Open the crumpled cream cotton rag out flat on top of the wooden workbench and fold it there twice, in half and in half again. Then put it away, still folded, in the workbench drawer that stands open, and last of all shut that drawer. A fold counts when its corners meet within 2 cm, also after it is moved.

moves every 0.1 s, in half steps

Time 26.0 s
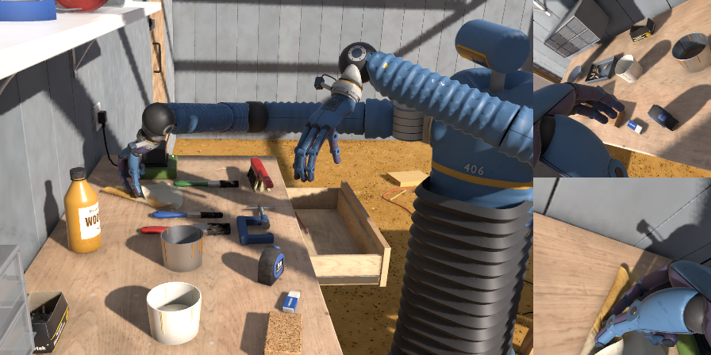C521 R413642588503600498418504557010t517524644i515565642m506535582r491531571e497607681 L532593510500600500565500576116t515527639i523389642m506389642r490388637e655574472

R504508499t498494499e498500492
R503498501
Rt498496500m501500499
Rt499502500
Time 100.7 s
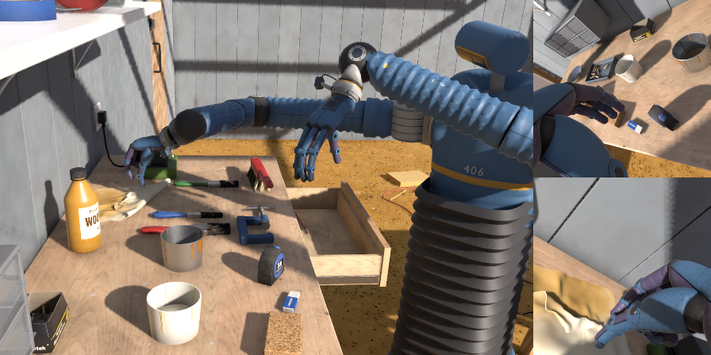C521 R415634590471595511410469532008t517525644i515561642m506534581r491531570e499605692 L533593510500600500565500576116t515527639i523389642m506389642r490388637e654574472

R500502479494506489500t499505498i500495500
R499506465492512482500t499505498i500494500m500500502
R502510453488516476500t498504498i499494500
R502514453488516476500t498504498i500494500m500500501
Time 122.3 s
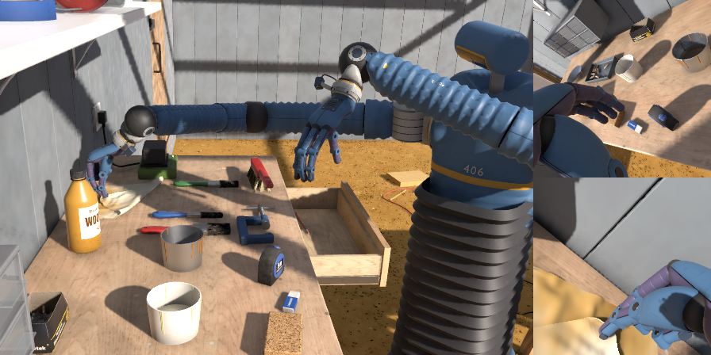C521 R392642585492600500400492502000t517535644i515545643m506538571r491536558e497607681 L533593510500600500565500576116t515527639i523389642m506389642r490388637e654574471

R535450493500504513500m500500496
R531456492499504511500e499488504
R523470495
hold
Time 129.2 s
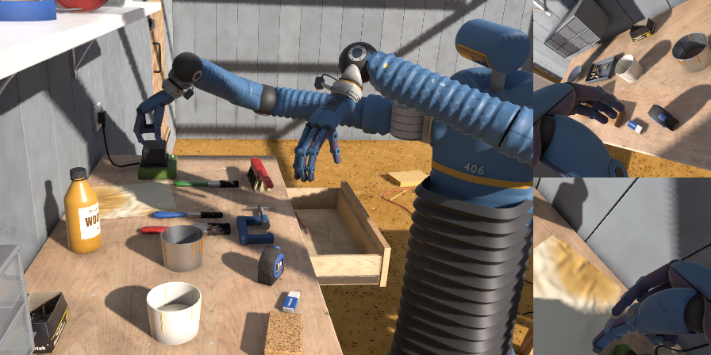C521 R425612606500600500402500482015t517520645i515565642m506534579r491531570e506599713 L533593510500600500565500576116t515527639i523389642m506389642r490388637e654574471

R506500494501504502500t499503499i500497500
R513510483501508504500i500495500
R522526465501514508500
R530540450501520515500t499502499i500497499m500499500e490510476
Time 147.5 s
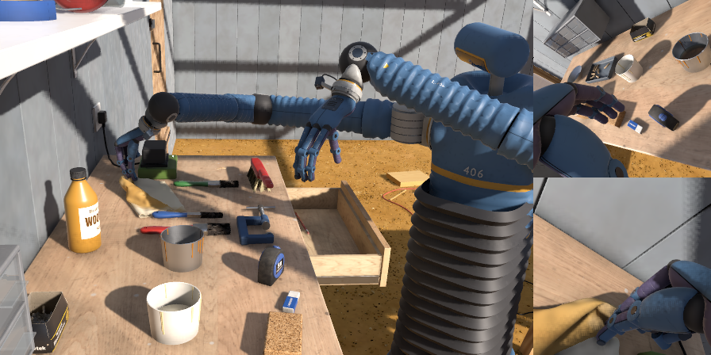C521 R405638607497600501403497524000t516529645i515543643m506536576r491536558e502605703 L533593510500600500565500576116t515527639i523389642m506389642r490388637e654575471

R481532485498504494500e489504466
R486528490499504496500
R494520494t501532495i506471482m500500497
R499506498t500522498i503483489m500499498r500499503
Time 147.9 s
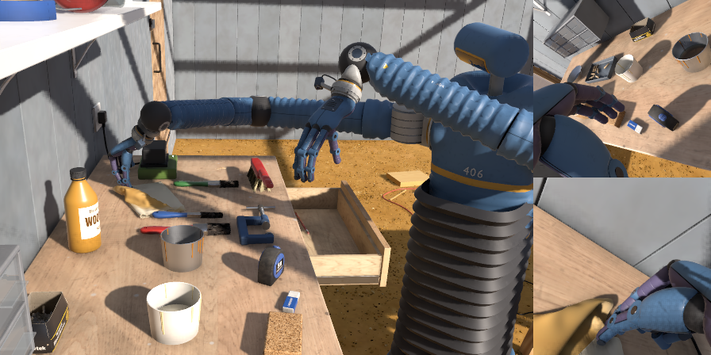C521 R402644605500600500403500526000t516528645i515543643m506537576r491536558e500606699 L532593510500600500565500576116t515527639i523389642m506389642r490388637e654576471

Rt499503500i500505497m500499501r500496508
Rt498490500i499519500m500498504r500497508
Rt498485499i498521499r500499507
Rt498486499i499519500r500499506
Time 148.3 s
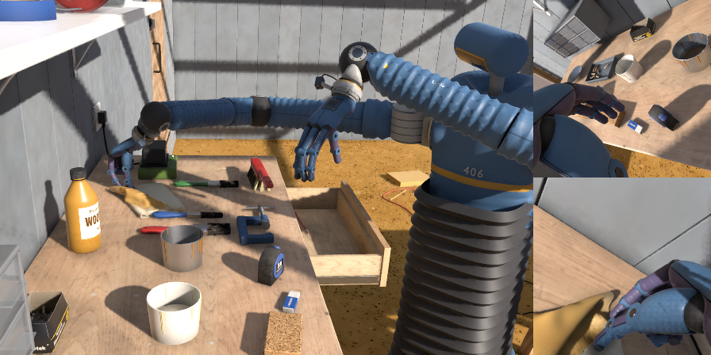C521 R402645605500600500403500526014t516519645i515563642m506534579r491533567e500606699 L533593510500600500565500576116t515527639i523389642m506389642r490388637e654575471

Rt499494499i500508499
Rt499498500i500501500
R502492499t499497500i500501501
R502478499t499496500
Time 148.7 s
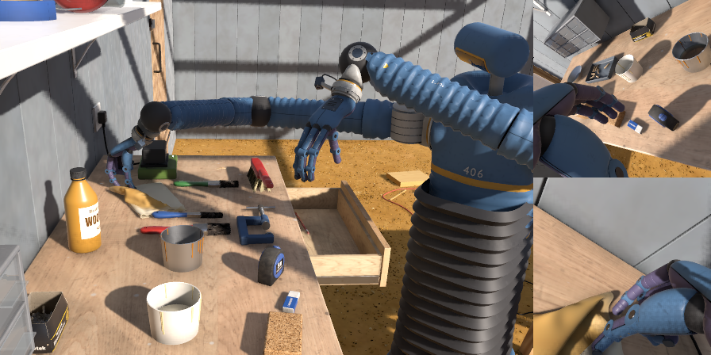C521 R402644605500600500403500526019t516516644i515568642m506534580r491531570e500606698 L533593510500600500565500576116t515527639i523389642m506389642r490388637e654575471

R504462501500498500500t499499500i500499500
R509446503500494500500i500499500
R513436506500488500500
R520440508500480500500
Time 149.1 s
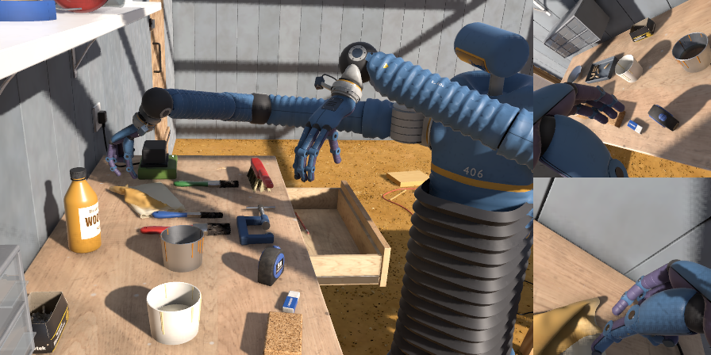C521 R404633606500600500402500519019t516516645i515567642m506534580r491531570e500604699 L533593510500600500565500576116t515527639i523389642m506389642r490388637e654575471

R525454511500474500500
R520468510500478500500
R514478506500484500500
R509488503
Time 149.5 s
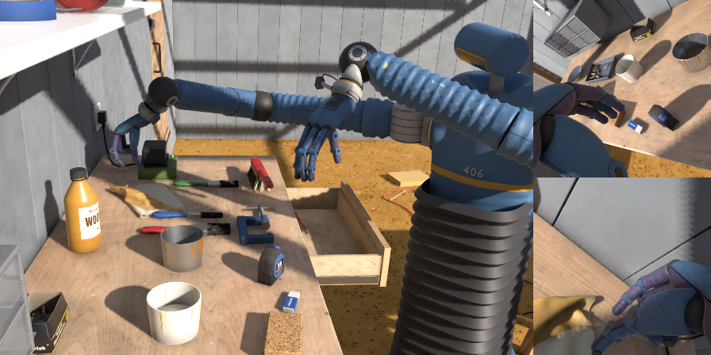C521 R407628607500600500400500505019t516516645i515567642m506534580r491531570e502602704 L533593510500600500565500576116t515527639i523389642m506389642r490388637e654575471

hold
hold
R499502498500492500500t499501500i500497500
R497510497500484500500t499505500i500495500
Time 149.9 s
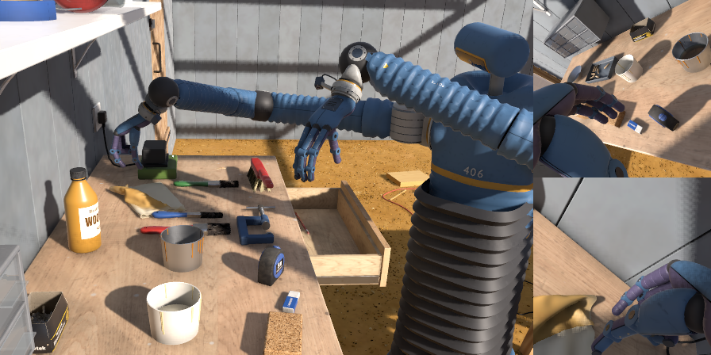C521 R407628607500600500400500503019t516516645i515566643m506534580r491531570e502603705 L533593510500600500565500576116t515527639i523389642m506389642r490388637e654576471

R491522499500474500500t499504500i500495498m501500499r500500499
R489530497498466501500t499500500i500498500m501500501r500500501
R486534496498464501500t499500500r500500501e502504506
R488534495500466500500t498504500i500497500m500500499r500500499
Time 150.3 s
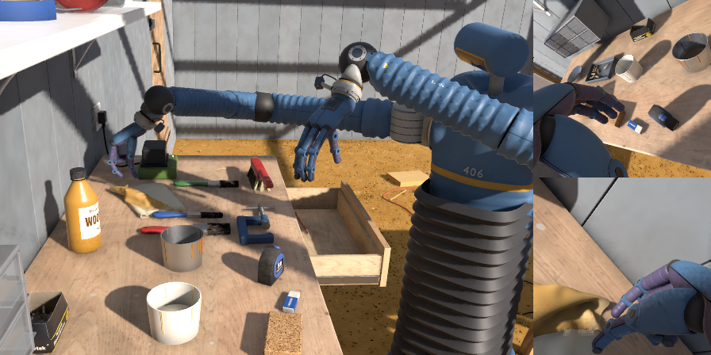C521 R404636606500600500402500480015t517519645i515563642m506534580r491531571e503604707 L533593510500600500565500576116t515527639i523389642m506389642r490388637e654576471

R493536498500476500500t498501500i500499500m500500501r500500499
R498542501500488500500t498502500i500497499m500500501
R502532499498496501500t498500500i500501500r500500501
R504520501t498498500i500503500
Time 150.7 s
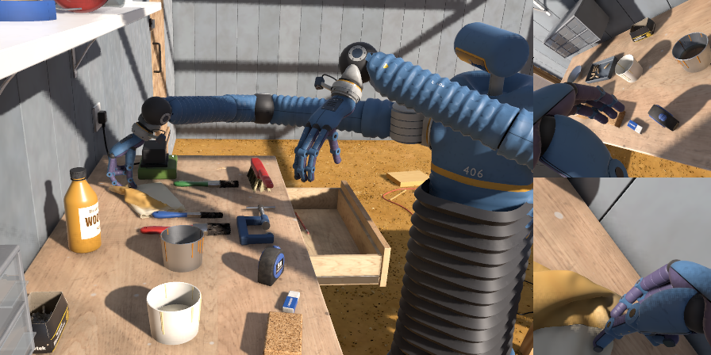C521 R403645606500600500405500469012t516521645i515561642m506535580r491531570e504605709 L533593510500600500565500576116t515527639i523389642m506389642r490388637e654576471

R504506501t499497499
R507498502500500500500
R509500501t498495499i500504500
R509498501t498496500i500502500
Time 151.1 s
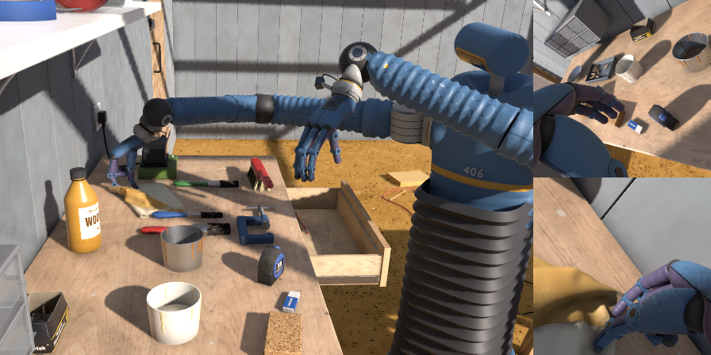C521 R404645606500600500405500469015t516520644i515566642m506535580r491531571e504606710 L533593510500600500565500576116t515527639i523389642m506389642r490388637e654575471

R509498501t497491499i500504500
R509498501t497490499i500503500
R507498502t497491499i500503500
Ri500501500
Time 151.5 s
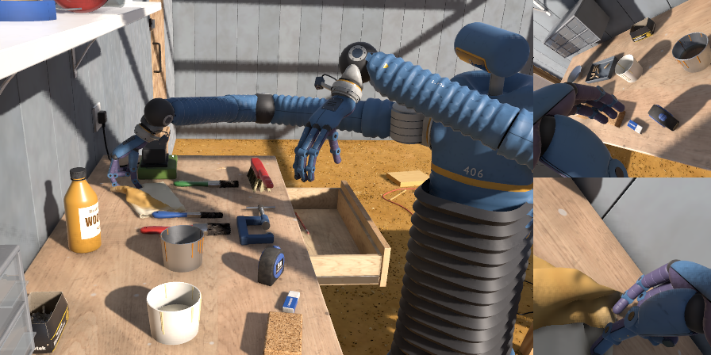C521 R404645607500600500405500469024t515513644i515569642m506534580r491531571e504606710 L533593510500600500565500576116t515527639i523389642m506389642r490388637e654576471

R503492497501506497500
R502486493501514497500t498499500i500499500
R502488487501518497500t499504500i500496499
R502492487501520497500t500516501i501487496m501501497r500500497
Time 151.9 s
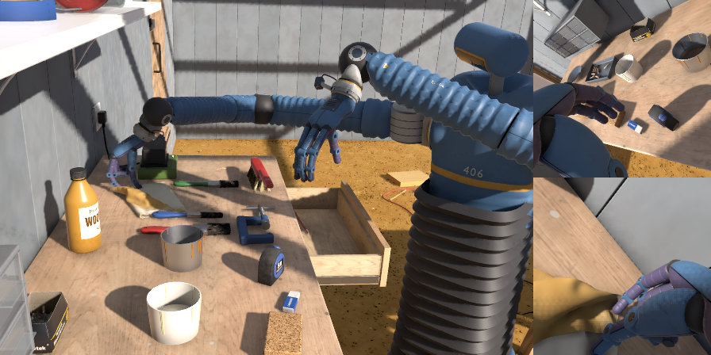C521 R404645605503600501402503478021t516514644i515566641m506534580r491531571e503606707 L533593510500600500565500576116t515527639i523389642m506389642r490388637e654576471

R502494493501514497500t500526501i502478493m501500496r500500496
R501494497t499499500i500503502m500500501r500500501
Ri499511504
Rm500499502r500500503
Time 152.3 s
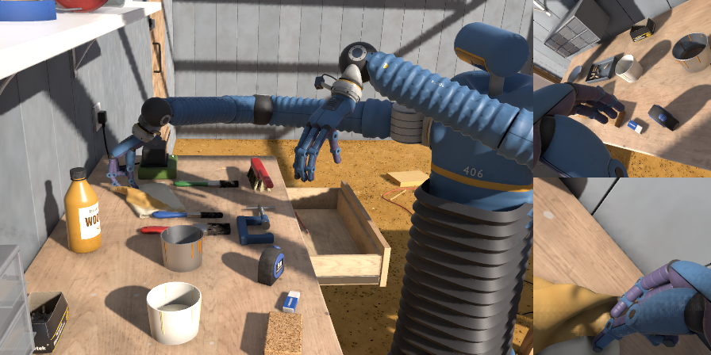C521 R404644604504600501402504483016t516518645i515565642m506534580r491531571e502606705 L533593510500600500565500576116t515527639i523389642m506389642r490388637e654575471

Rt498501499i499499500
Ri500495500
hold
Rt499505500i500496500
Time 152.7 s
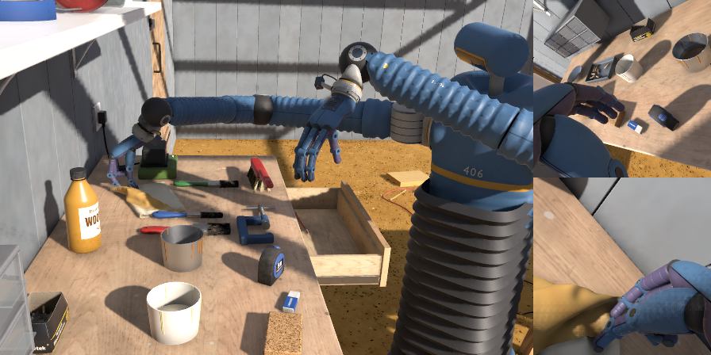C521 R404644604504600501402504483012t516521644i515562642m506535580r491531571e502606705 L533593510500600500565500576116t515527639i523389642m506389642r490388637e654575471

Rt499505500i500495500
Rt499505500
Rt499505500i500495500
Ri500495500
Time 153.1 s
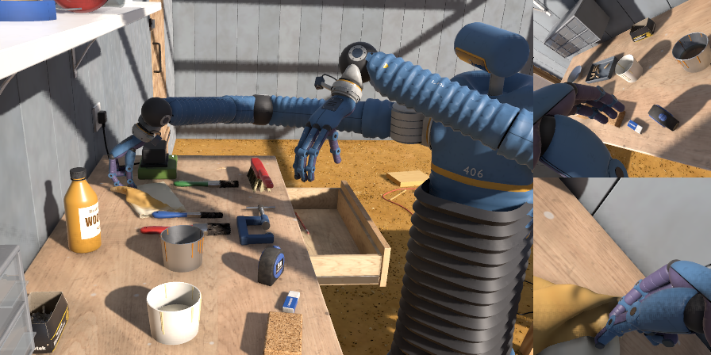C521 R404644604504600501402504483005t516525645i515557642m506535580r491531571e502606705 L533593510500600500565500576116t515527639i523389642m506389642r490388637e654575471

Rt499504500i500495500
Ri500495500
Rt499504500i500495500
Rt498503499i499495500
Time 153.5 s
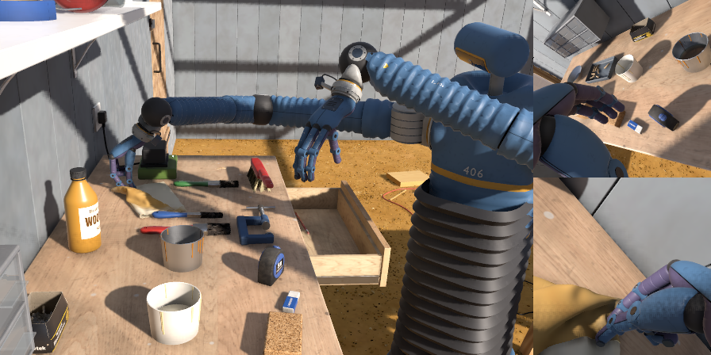C521 R404644604504600501402504483000t516527645i515551643m506535580r491531571e502606705 L533593510500600500565500576116t515527639i523389642m506389642r490388637e654575471

Rt498503499i499494499
Rt499503499i500494499
Rt499505500i501494500
Rt499505499
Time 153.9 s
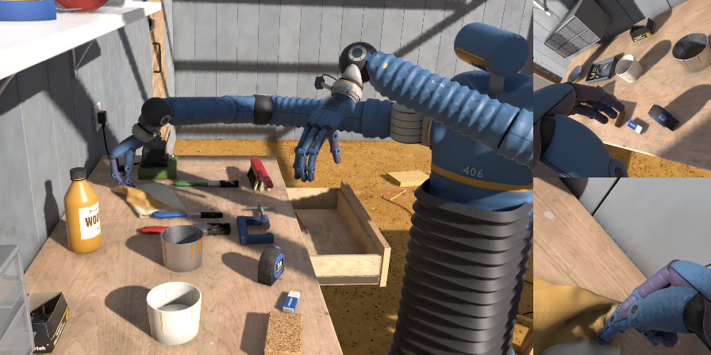C521 R404644604504600501402504483000t516529644i515544642m506535580r491531571e502606705 L533593510500600500565500576116t515527639i523389642m506389642r490388637e654575471

Ri501496500
Rt499505499
Rt499505499i500497499
hold
Rt498505499
hold
Rt498505499
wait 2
Rt499505499
hold
Rt499505500i501492497
Rt500517498i504481490m500499497r500501497
Rt501529496i506472484m500500496r500500496
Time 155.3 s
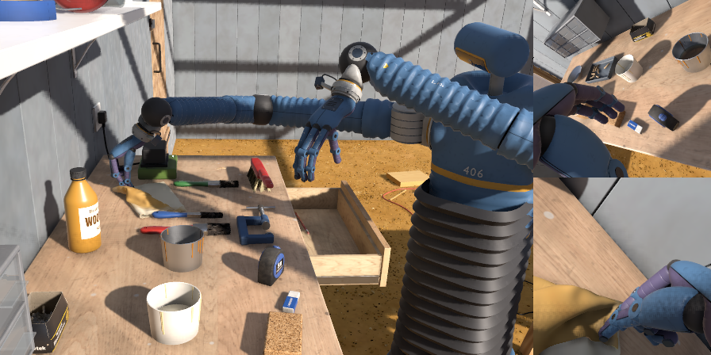C521 R404644604504600501402504483000t516533644i515543643m506535580r491532570e502606705 L533593510500600500565500576116t515527639i523389642m506389642r490388637e654575471

Rt502534494i507470481r500500496
Ri506471482m500500496r500501496
Rr500501496
Rm501500496
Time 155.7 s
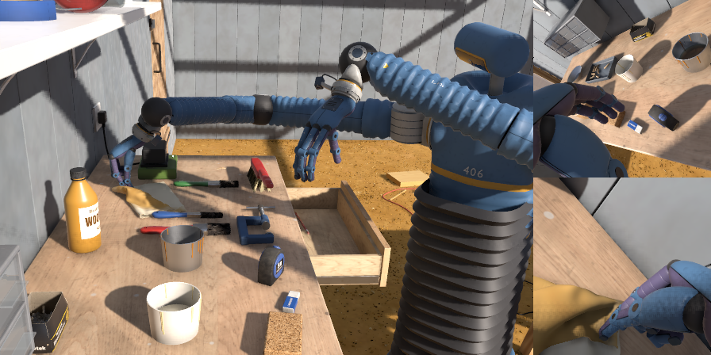C521 R404644604504600501402504483000t516534644i515543643m506536578r491533564e502606705 L533593510500600500565500576116t515527639i523389642m506389642r490388637e654575471

Rr500501497
Rt501531494i506471482r500501497
R504490501499496503500t500520498i503482489m500499498r500499500
R505486503499490504500t499499501i501505497m500499501r500498505
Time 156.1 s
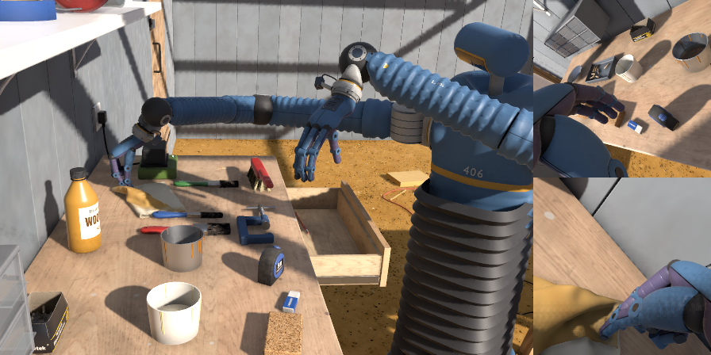C521 R404644604503600501402503482000t516534644i516543643m507536577r491533561e503606706 L533593510500600500565500576116t515527639i523389642m506389642r490388637e654575471

R504484507499482504500t498484501i499520500m500499502r500499507
R505484509499474503500t498482500i498519500r500499507
R505488509500472500500i498517501m500499501
R505494509501472497500i500507500
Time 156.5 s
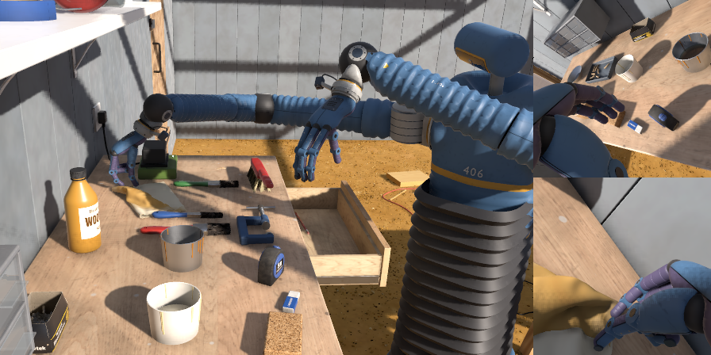C521 R405642606501600501406501465013t516521645i515564643m506533580r491531570e504605709 L533593510500600500565500576116t515527639i523389642m506389642r490388637e654575471

R504498507501478496500r500500501
R504498505501486496500
R503496501499492498500t499497499m500502501
hold
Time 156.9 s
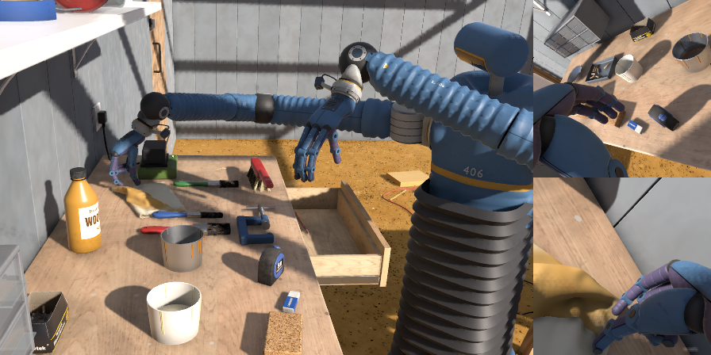C521 R405642607503600502411504454016t516519645i515566642m506533581r491531570e504606710 L533593510500600500565500576116t515527639i523389642m506389642r490388637e654576471

hold
hold
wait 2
R504500501
R504506501
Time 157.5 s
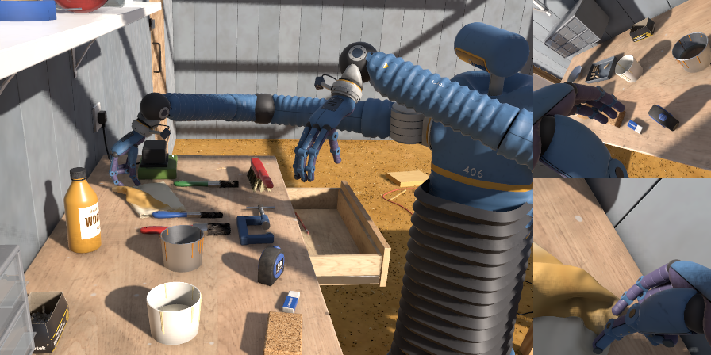C521 R405643607503600501411504454016t516519644i515566642m506534581r491531570e504606710 L533593510500600500565500576116t515527639i523389642m506389642r490388637e654576471

R503510501
R502508499t499497499
R502504499
Rt499499499i500498500
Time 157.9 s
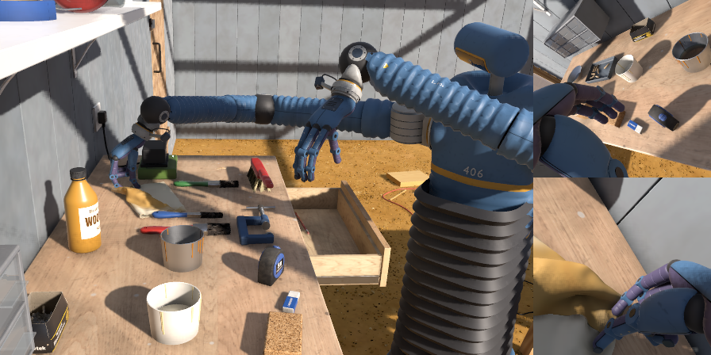C521 R405645607503600501411504454015t516520644i515566642m506534581r491531571e504606710 L533593510500600500565500576116t515527639i523389642m506389642r490388637e654576471

R502496499
R499496498t499500500m501500499
R499496498t499501500i500498500
R499496498t499508500i500493498m500500498r500500499
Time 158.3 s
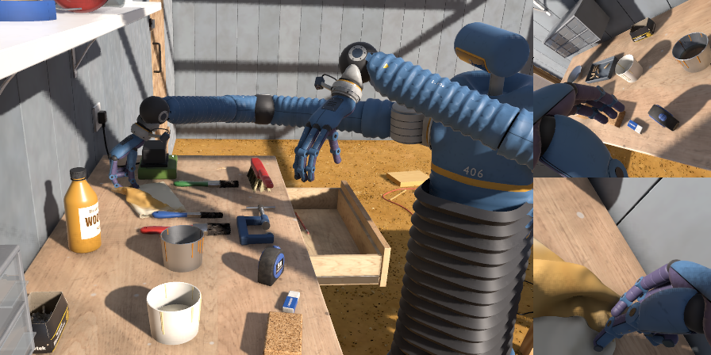C521 R404645607503600501411504454012t517522645i515564642m506534581r491531571e504606710 L533593510500600500565500576116t515527639i523389642m506389642r490388637e654576471

R499496498t499517500i501486495m500500496r500500496
R499494496t500525499i502478492m500500496
R497494499t500526497i502480492m501500496r500500496
R497496499t500518497i501487495m501500496r500501496
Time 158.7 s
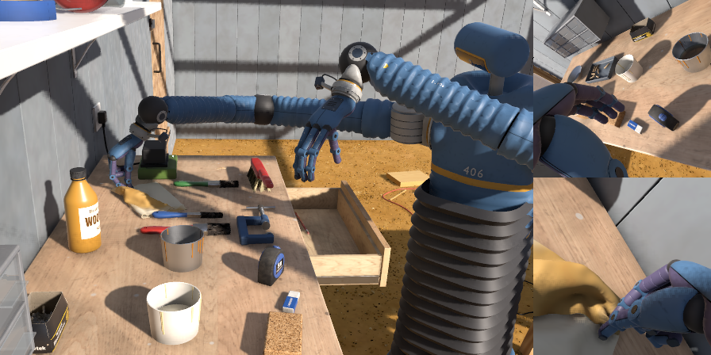C521 R403645606504600501411504454000t516534645i516551638m507535578r491531566e504606709 L533593510500600500565500576116t515527639i523389642m506389642r490388637e654576471

R497496499t500516498i501489497
R499496498t500513498i501491498m500500496r500501496
Rt500509499i501494499m500500496r500501497
R502494499t499505499i500497500r500501497
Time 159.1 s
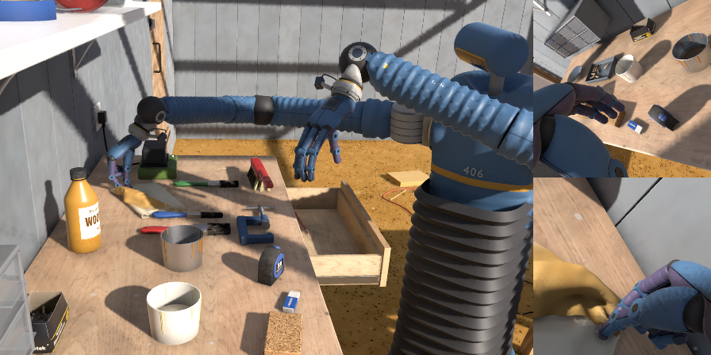C521 R403645606504600501411504454000t517535644i516551640m506536576r491533561e503607708 L533593510500600500565500576116t515527639i523389642m506389642r490388637e654576471

Rt499504499i500498500m500500496r500501497
R499492498t499506499i500496499r500502499
Rt500516498i502487495m500500496e497494490
Rt501528495i503477489m500500496
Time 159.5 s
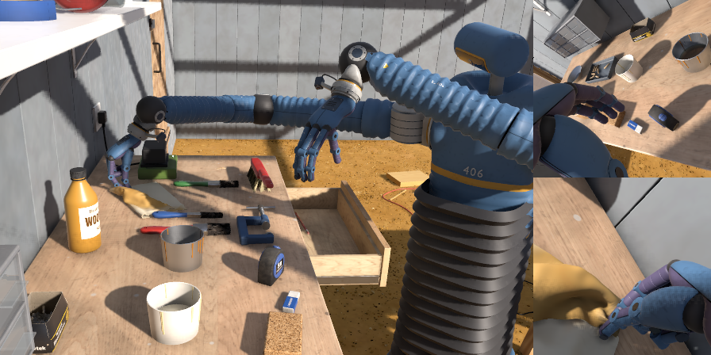C521 R402645605503600501411504454000t517535644i516551640m506536574r491535560e503606707 L533593510500600500565500576116t515527639i523389642m506389642r490388637e654575471

Rt501530495i503476488r500500499
Ri503476488m500500496r500501499
Rt501530494r500501498
Rm501500496
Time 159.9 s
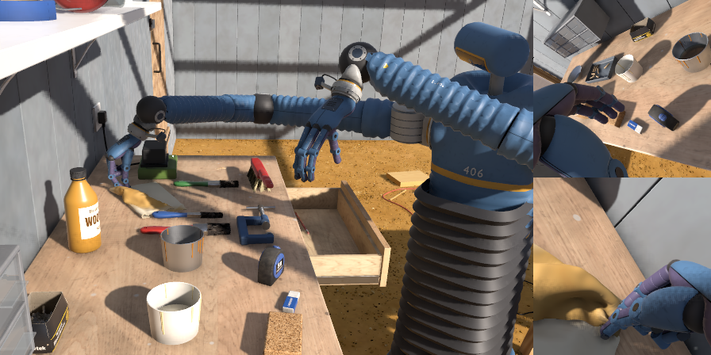C521 R402645605503600501411504454000t515536644i515551640m506536573r491536558e503605707 L533593510500600500565500576116t515527639i523389642m506389642r490388637e654575471

Rt502530494
Ri505475488
hold
R504484501
R507474502
R507468502
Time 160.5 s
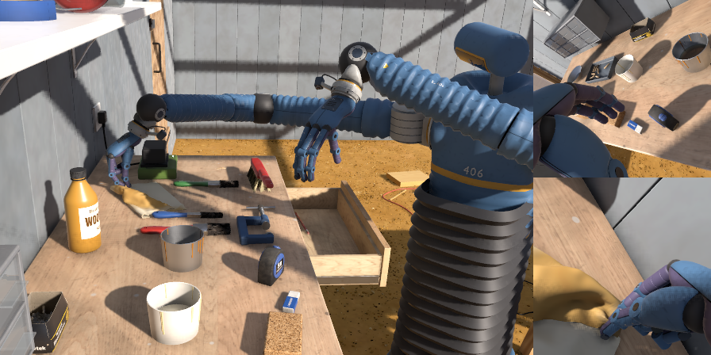C521 R402643606503600501411504454000t515536644i515551640m506536573r491536558e503605708 L533593510500600500565500576116t515527639i523389642m506389642r490388637e654575471

R507470502
hold
R504490501
hold
hold
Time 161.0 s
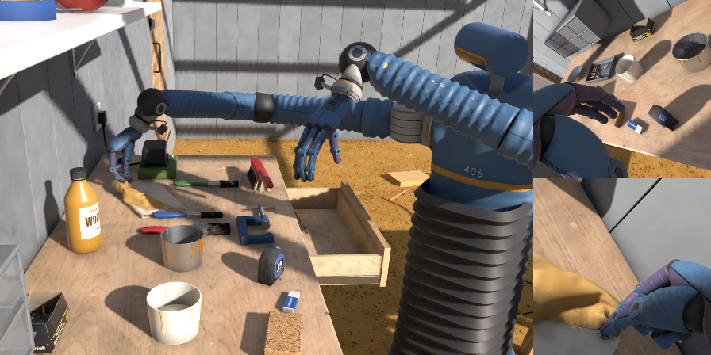C521 R403640606503600501411504454000t515536644i515551640m506536573r491536558e503604708 L533593510500600500565500576116t515527639i523389642m506389642r490388637e654575471

R502500499501500502500
R500508500
R500516500499500504500
R499522498497500505500
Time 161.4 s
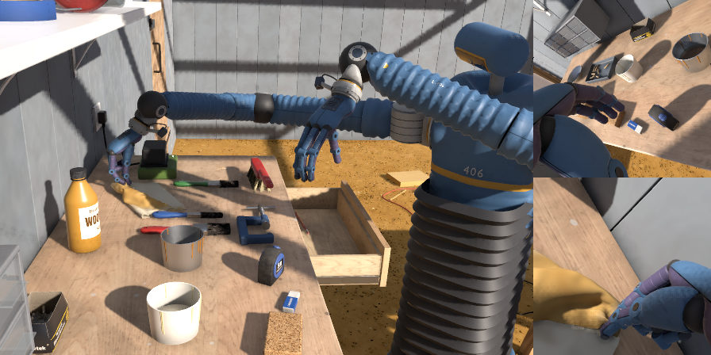C521 R402642606502600502411502454000t515536644i515551640m506536573r491536558e504605708 L533593510500600500565500576116t515527639i523389642m506389642r490388637e654575471

R499520498497500505500
R502512499497500503500m500500497
R507502502t501521497i503482492m500499499r500499503
R509496503500500500500t500506500i502493498m500498504r500498506
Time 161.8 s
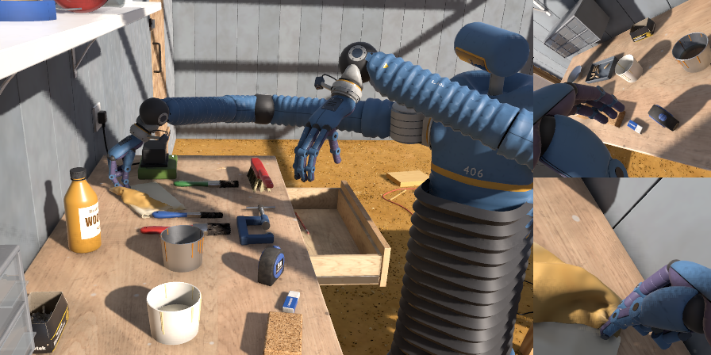C521 R402646606500600500411499454000t515536644i515551640m506536573r491536558e504606710 L533593510500600500565500576116t515527639i523389642m506389642r490388637e654575471

R509496503t499493501i500504502m500499506r500495509
R507496502502500499500t499494500i500502502m500499506r500497509
R504496501501500497500t499490500i500506501m500499504r500499507
R506498500t498493500i500502501m500500503r500500504
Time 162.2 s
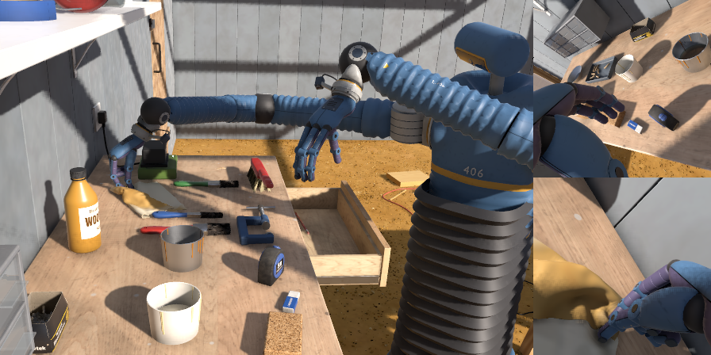C521 R403645606500600500411500454000t516532644i515554642m506534577r491531568e504606710 L533593510500600500565500576116t515527639i523389642m506389642r490388637e654575471

R507496502t497490500i500505500m500500503
R508496504t497493500i500502500
R508498504t497491500i500505500
R509498503i500502500m500501502
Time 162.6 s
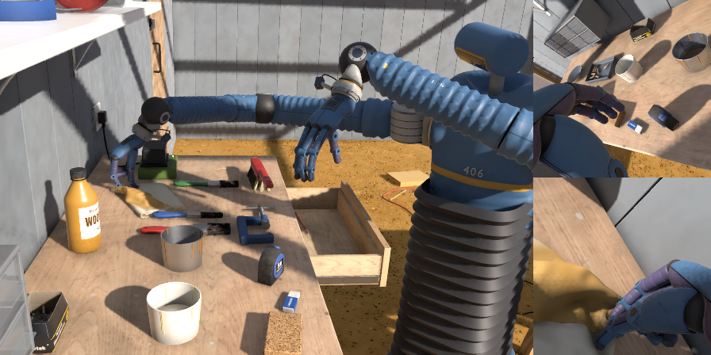C521 R404645607501600500411501454006t515524644i515558642m506533578r491531571e505606711 L533593510500600500565500576116t515527639i523389642m506389642r490388637e654575471

R509498503502500499500t498491499i500505500
R508498504i500502500
Rt498490499i500505500
R505496503t498488499i500506500
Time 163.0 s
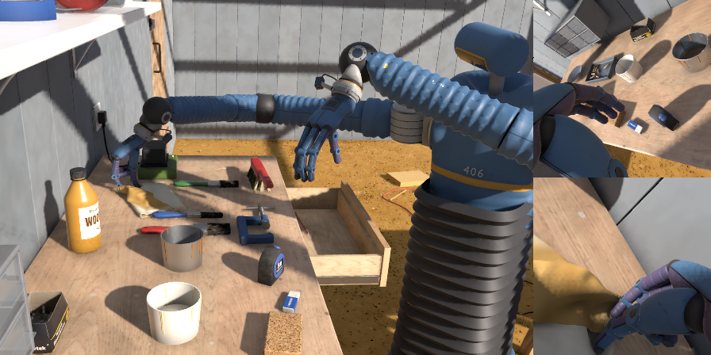C521 R405646607501600501411502454013t515519644i515562642m506533579r491531571e505606711 L533593510500600500565500576116t515527639i523389642m506389642r490388637e654575471

Ri500507500
R503496501499500498500t498491499
R500494500502500493500t499497500i500501500
R500492500505500490500t500508501i500493499m501501499r500500499
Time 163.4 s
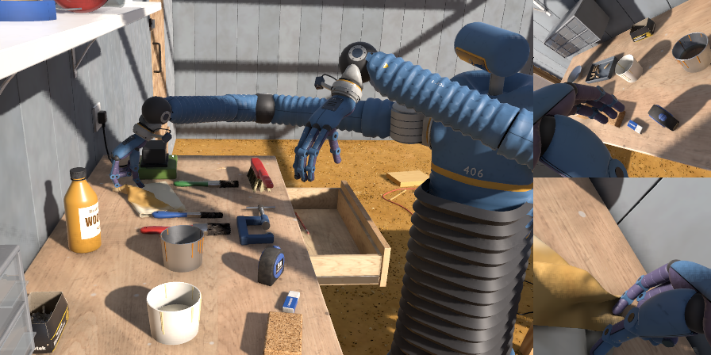C521 R405645607504600502411504454025t515510644i515567642m506533580r491531571e505606711 L533593510500600500565500576116t515527639i523389642m506389642r490388637e654575471

Rt501519502i501484496m501501497r500500496
R504494499501500497500t501529500i502476491m501500496
Rt499497499i500506501m500500502r500500501
Rt498488498i499515504m500500502
